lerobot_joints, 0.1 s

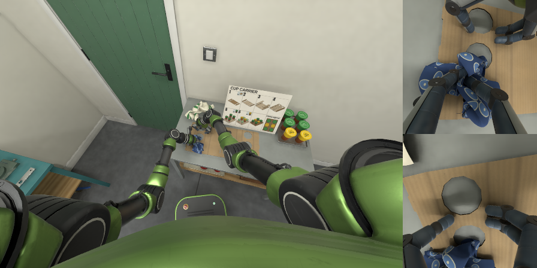R joints -9 29 46 41 -60 102, 639 -67 785, 1 1 -100, -34 -94 -1, 49, tips 0 -34 130, 12 32 130, -12 32 131. L joints -13 8 77 54 -72 66, 548 -5 811, 35 -27 -90, -32 -93 16, 0, tips 0 -3 143, 12 -12 150, -12 -29 145. Torso joints 695. Base. Head -6 60. Camera 97 -6 1684, 50 -5 -87, -10 -99 0
{"right_j1.pos": -9.1, "right_j2.pos": 29.5, "right_j3.pos": 46.0, "right_j4.pos": 40.9, "right_j5.pos": -60.2, "right_j6.pos": 102.5, "right_grip.pos": 39, "right_thumb_x.pos": 0.0, "right_thumb_y.pos": -34.1, "right_thumb_z.pos": 129.9, "right_index_x.pos": 11.5, "right_index_y.pos": 32.2, "right_index_z.pos": 130.4, "right_middle_x.pos": -11.5, "right_middle_y.pos": 32.1, "right_middle_z.pos": 130.8, "left_j1.pos": -13.5, "left_j2.pos": 7.7, "left_j3.pos": 76.8, "left_j4.pos": 54.3, "left_j5.pos": -72.3, "left_j6.pos": 65.6, "left_grip.pos": 0, "left_thumb_x.pos": 0.0, "left_thumb_y.pos": -2.9, "left_thumb_z.pos": 142.9, "left_index_x.pos": 11.5, "left_index_y.pos": -11.7, "left_index_z.pos": 150.3, "left_middle_x.pos": -11.5, "left_middle_y.pos": -28.9, "left_middle_z.pos": 145.4, "t1.pos": 695.2, "forward.pos": 0.0, "left.pos": 0.0, "turn_left.pos": 0.0, "pan.pos": -5.9, "tilt.pos": 59.9}

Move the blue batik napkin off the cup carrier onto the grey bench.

{"right_j1.pos": -9.5, "right_j2.pos": 30.3, "right_j3.pos": 43.3, "right_j4.pos": 39.8, "right_j5.pos": -59.1, "right_j6.pos": 102.4, "right_grip.pos": 40, "right_thumb_x.pos": 0.0, "right_thumb_y.pos": -35.2, "right_thumb_z.pos": 132.9, "right_index_x.pos": 11.5, "right_index_y.pos": 32.5, "right_index_z.pos": 130.5, "right_middle_x.pos": -11.5, "right_middle_y.pos": 32.0, "right_middle_z.pos": 131.0, "left_j1.pos": -13.4, "left_j2.pos": 7.9, "left_j3.pos": 76.4, "left_j4.pos": 54.4, "left_j5.pos": -72.4, "left_j6.pos": 65.5, "left_grip.pos": 0, "left_thumb_x.pos": 0.0, "left_thumb_y.pos": -11.0, "left_thumb_z.pos": 138.8, "left_index_x.pos": 11.5, "left_index_y.pos": 10.4, "left_index_z.pos": 141.2, "left_middle_x.pos": -11.5, "left_middle_y.pos": -37.7, "left_middle_z.pos": 146.2, "t1.pos": 694.5, "forward.pos": 0.0, "left.pos": 0.1, "turn_left.pos": 0.0, "pan.pos": -6.1, "tilt.pos": 59.8}
